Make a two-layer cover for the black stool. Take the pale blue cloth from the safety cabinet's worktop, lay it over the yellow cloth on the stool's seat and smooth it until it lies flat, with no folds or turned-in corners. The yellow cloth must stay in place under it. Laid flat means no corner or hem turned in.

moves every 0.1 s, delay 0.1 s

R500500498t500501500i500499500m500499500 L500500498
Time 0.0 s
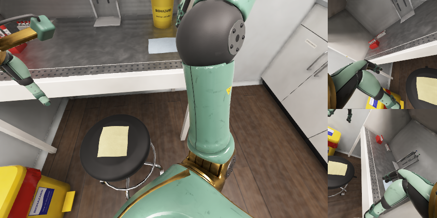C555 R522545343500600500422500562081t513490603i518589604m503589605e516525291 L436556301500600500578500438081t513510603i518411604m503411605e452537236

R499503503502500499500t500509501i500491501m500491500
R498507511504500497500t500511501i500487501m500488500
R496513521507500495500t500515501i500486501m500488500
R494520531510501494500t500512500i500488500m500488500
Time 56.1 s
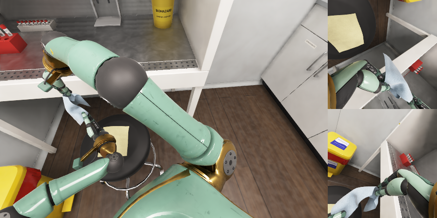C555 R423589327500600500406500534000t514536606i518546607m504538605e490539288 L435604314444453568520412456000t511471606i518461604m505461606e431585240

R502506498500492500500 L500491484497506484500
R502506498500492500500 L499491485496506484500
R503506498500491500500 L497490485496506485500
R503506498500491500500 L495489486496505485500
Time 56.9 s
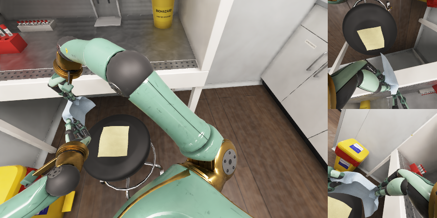C555 R424595327500600500400500508000t514536606i518546607m504538605e492541295 L431596304443492582470410470000t511471606i518462604m505461605e419573220

R503507499500491500500 L490485496492502485500
R503507498500490500500 L491485498491502485500
R503507498500490500500 L493485501491502485500
R503508499500490500500e494512506 L495485504491501486500
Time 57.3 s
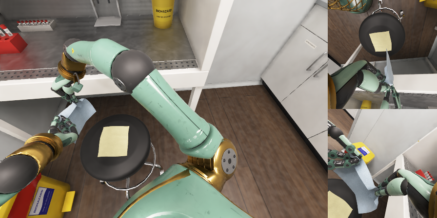C555 R425598327500600500400500493000t514536606i518546607m504538605e492544299 L427590303446515583449416482000t511471606i518462604m505461605e418566215

R503507498500490500500e493513504 L498486506490501487500
R503507498500490500500e495512506 L500487507489500487500
R503506498500492500500e497511508 L501489507490500490500
R503505498500494500500e497510507 L502492505493500493500
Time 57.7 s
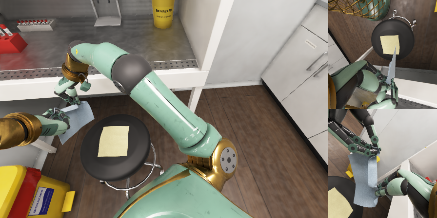C555 R426601326500600500402500479000t514535606i518546607m504538605e490547301 L426585306451537579434425494000t511471606i518462604m505461605e421561221

L502496502497500496500
hold
L501500498
hold
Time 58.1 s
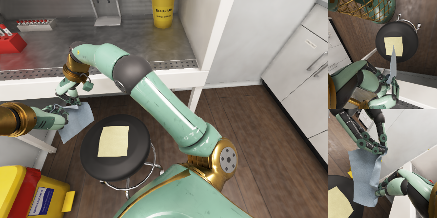C555 R426601326500600500403500476000t514535606i518546607m504538605e490547301 L427584307453541578431428496000t511470606i518462604m505461605e422560223

hold
hold
hold
L501500499
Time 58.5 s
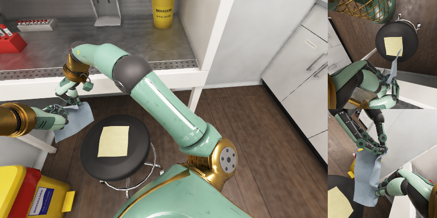C555 R426601326500600500403500477000t514535606i518546607m504538605e490547301 L426584307453541578431428496000t511470606i518462604m505461605e422560223

R503500498
hold
hold
R501500499
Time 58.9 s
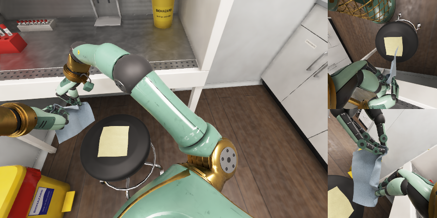C555 R426601326500600500403500477000t514535606i518546607m504538605e491547301 L427584307453541578431428496000t511470606i518462604m505461605e422560223

hold
hold
hold
hold
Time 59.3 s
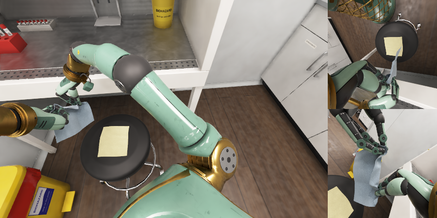C555 R426601326500600500403500477000t514535606i518546607m504538605e490547301 L427584307453541578431428496000t511470606i518462604m505461605e422561223

hold
hold
Lm499506497
hold
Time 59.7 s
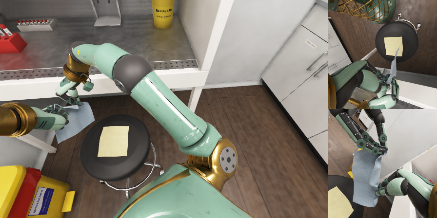C555 R426601326500600500403500477000t514535606i518546607m504538605e490547301 L427584307453541578431428496000t511470606i518462604m505461606e422561223

hold
hold
L501500499
hold
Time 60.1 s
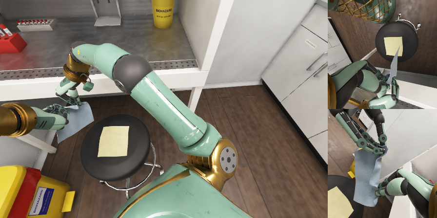C555 R426601326500600500403500477000t514535606i518546607m504538605e490547301 L427584307453541578431428496000t511470606i518462604m503461606e422561223

hold
hold
hold
hold
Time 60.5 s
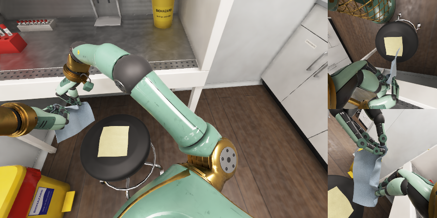C555 R426601326500600500403500477000t514535606i518546607m504538605e490547301 L427584307453541578431428496000t511470605i518462604m503461606e422561223

hold
hold
hold
hold
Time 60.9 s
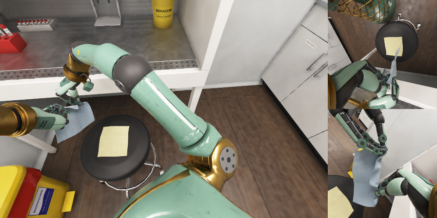C555 R426601326500600500403500477000t514535606i518546607m504538605e490547301 L427584307453541578431428496000t511470605i518462604m503461606e422561223

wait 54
Rt499511497i500492497m500498499
Rt499502499i500499499m499506500
Rt498488500i500511500m499516501
Rt498482499i499517500m500524501
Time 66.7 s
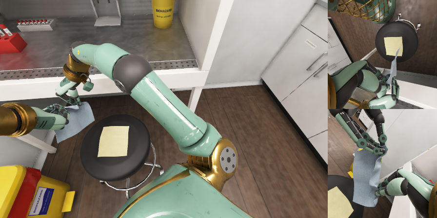C555 R426601326500600500403500477000t514534606i518547607m503543605e490547301 L427584307453541578431428496000t511470605i518462604m503461606e422561223

Rt499479498i500517499m500520500
Rt500486498i500511498
Rt500493499
Rt500498500
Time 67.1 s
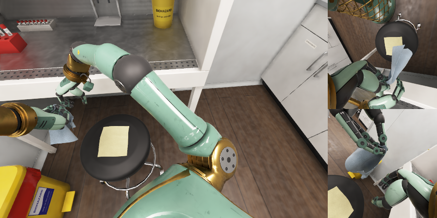C555 R426601326500600500403500477035t513515604i518563605m503563605e490547301 L427584307453541578431428496000t511470605i518462604m503461606e422560223

hold
hold
hold
hold
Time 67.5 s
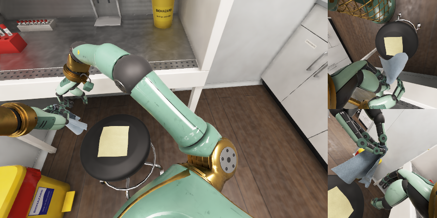C555 R426601326500600500403500477036t513515605i518563605m503563605e490547301 L427584307453541578431428496000t511470605i518462604m503461606e422560223

R503500501
R506498508498501502500
R511497514496502503500
R518499515494503504500
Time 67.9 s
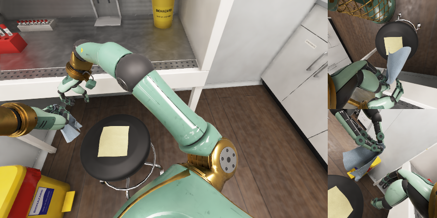C555 R428601330498600497402497478036t513515605i518563605m503563605e492548304 L427584307453541578431428496000t511470605i518462604m503461606e422560223

R523502513493503505500
R526505507494503505500
R526508501495503504500
R523508498495502503500
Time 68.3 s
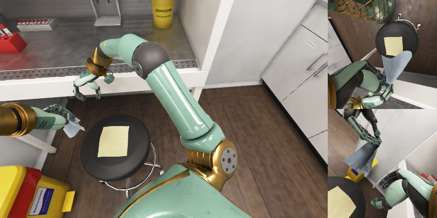C555 R438603333490599487402488483036t513515605i518564605m503563605e501544309 L427584307453541578431428496000t511470605i518462604m503461606e422561222

R517506498496502502500
R509503498
hold
hold
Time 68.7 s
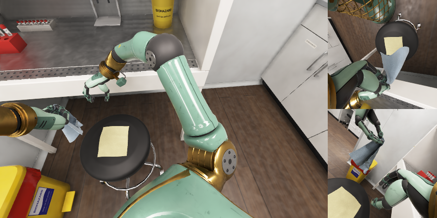C555 R442604333488598484402486486036t513515605i518564605m503563605e504542311 L426584307453541578431428496000t511470605i518462604m503461606e422561222

hold
hold
hold
R500499498
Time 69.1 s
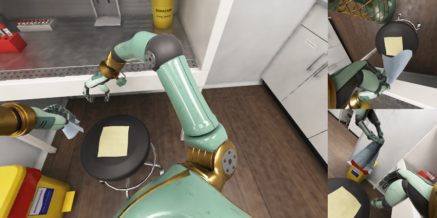C555 R442604333488598484402486485036t513515605i518564605m503563605e504542311 L426584307453541578431428496000t511470605i518462604m503461606e422561223

hold
hold
hold
hold
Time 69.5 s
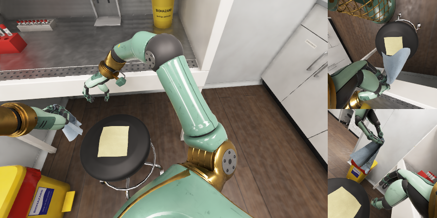C555 R442604333488598484402486485036t513515605i518564605m503563605e504542311 L426584307453541578431428496000t511470605i518462604m503461606e422561223

hold
hold
hold
hold
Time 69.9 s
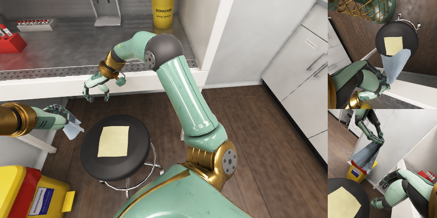C555 R442604333488598484402486485036t513515605i518563605m503563605e504542311 L426584307453541578431428496000t511470605i518462604m503461606e422561223

hold
hold
hold
hold
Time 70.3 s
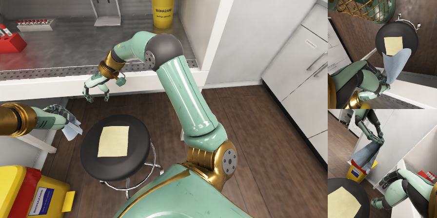C555 R442604333488598484402486485036t513515605i518564605m503563605e504542311 L426584307453541578431428496000t511470605i518462604m503461606e422561223

hold
hold
hold
hold
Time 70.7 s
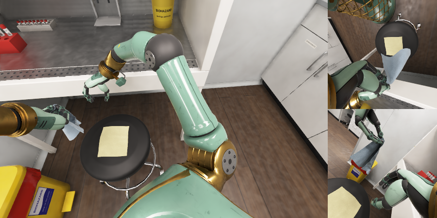C555 R442604333488598484402486485036t513515605i518564605m503563605e504542311 L426584307453541578431428496000t511470605i518462604m503461606e422561223

hold
hold
hold
hold
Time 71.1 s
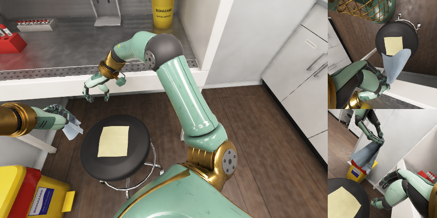C555 R442604333488598484402486485036t513515605i518564605m503563605e504542311 L426584307453541578431428496000t511470605i518462604m503461606e422561223

hold
hold
hold
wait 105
R502501496503495504500t500502500i500499500m500498500
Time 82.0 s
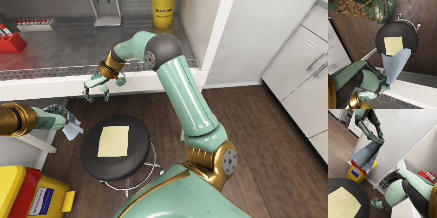C555 R442604333488598484402486485036t513515605i518564605m503563605e504542311 L426584307453541578431428496000t511470605i518462604m503461606e422561223

R503503494506490509500t500503500m500499500
R504505492509487512500t500508499i500496500m500497499e515505513
R504505490511485514500t500502500i500500501m500499500e518507515
R505506489513483516500t500506499i500497500m500497500e520510517
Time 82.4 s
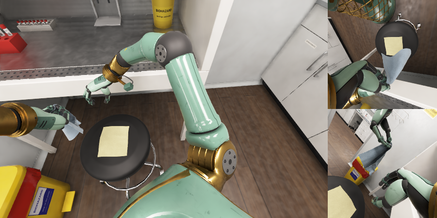C555 R443606331474596492410473465029t513520604i518561605m503561605e511543315 L426584307453541578431428496000t511470605i518462604m503461606e422561223

R505507487515482518500t500499500i500499500m500499500e521514518
R504509486518482520500e523519519
R504509486520482522500e523525519
R504510485522483523500e523529518
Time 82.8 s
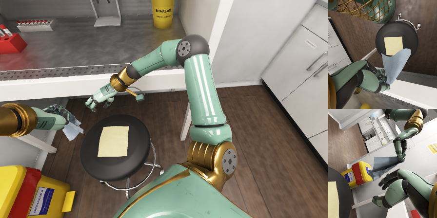C555 R443609326446584505434462435028t513520604i518560605m503560605e523551323 L426584307453541578431428496000t511470605i518462604m503461606e422561222

R503511484523484523500e520533516
R501511484525485524500e518535513
R500511485527486525500e514537510
R499510486528489525500e512537507
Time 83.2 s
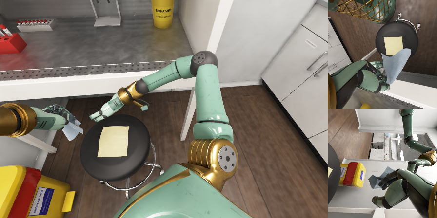C555 R443613320418554516464472411028t513519604i518560605m503560605e532565329 L426584307453541578431428496000t511470605i518462604m503461606e422561222

R498510486528491525500
R497510487527493524500
R496509488527495523500
R496508489526498522500
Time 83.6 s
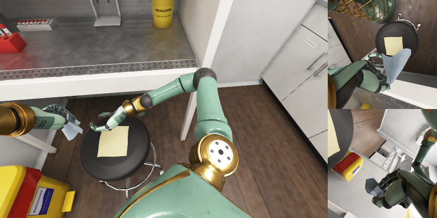C555 R441615315403513521479500402028t513519604i518560605m503560605e534579330 L426584307453541578431428496000t511470605i518462604m503461606e422560222

R495506490524499521500
R494505491522500519500
R494504492520501517500
R495503494517502514500
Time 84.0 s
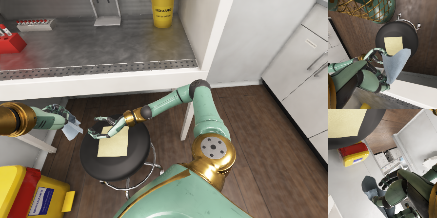C555 R438617312404478519475525406028t513519604i518560605m503560605e533589329 L426584307453541578431428496000t511470605i518462604m503461606e422560223

R496502496514503511500
R498501497508502506500
hold
hold
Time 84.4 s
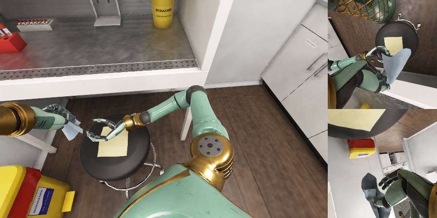C555 R437617311408466518470534411028t513519604i518560605m503560605e531593329 L426584307453541578431428496000t511470605i518462604m503461606e422560223

hold
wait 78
R495499496e495505498
R490498493501500500500
R487498493
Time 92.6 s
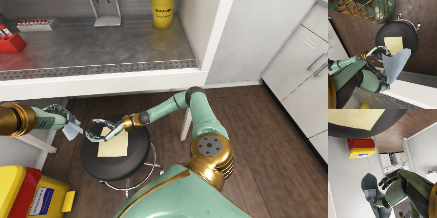C555 R435617310408465518470534411028t513519604i518560605m503560605e530595328 L426584307453541578431428496000t511470605i518462604m503461606e422561222

R487497495
R486495498
R487494500
R489494502
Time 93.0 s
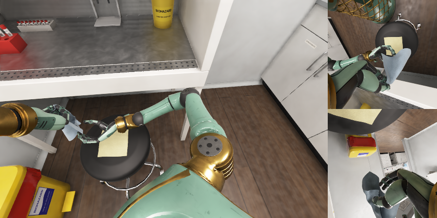C555 R429615309408466518470535411028t513519604i518560605m503560605e525595328 L426584307453541578431428496000t511470605i518462604m503461606e422561223

R491495502
R494497501
hold
hold
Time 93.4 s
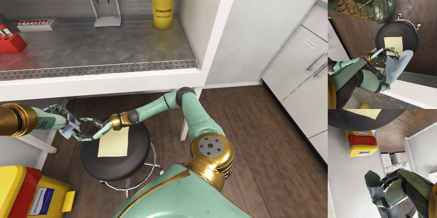C555 R426614310408465518470535411028t513519604i518560605m503560605e523594328 L426584307453541578431428496000t511470605i518462604m503461606e422561223

hold
hold
hold
hold
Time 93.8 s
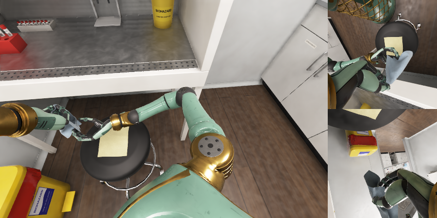C555 R426614310408466518470535411028t513519604i518560605m503560605e523594328 L426584307453541578431428496000t511470605i518462604m503461606e422561223

hold
hold
hold
hold
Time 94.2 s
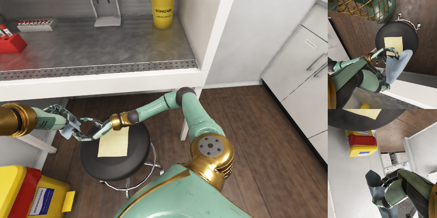C555 R426614310408466518470535411028t513519604i518560605m503560605e523594328 L426584307453541578431428496000t511470605i518462604m503461606e422561223

hold
hold
hold
hold
hold
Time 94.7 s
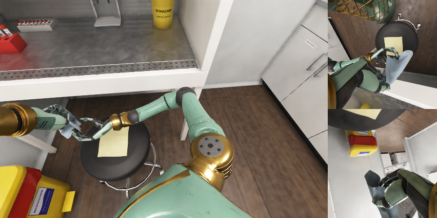C555 R426614310408466518470535411028t513519604i518560605m503560605e523594328 L426584307453541578431428496000t511470605i518462604m503461606e422561223

hold
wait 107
R508503497
R515507495
R517508495
